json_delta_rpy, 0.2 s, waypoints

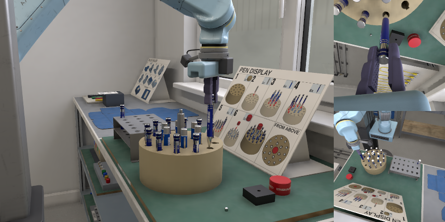R 24 -528 230, 0 0 -100, 51 -86 0, 14. Camera -627 -163 350, 92 -35 -20, -36 -93 0

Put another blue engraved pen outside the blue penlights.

{"arm": {"position": {"x": 0.0, "y": 0.0, "z": -5.0}, "grip": 0.12}}
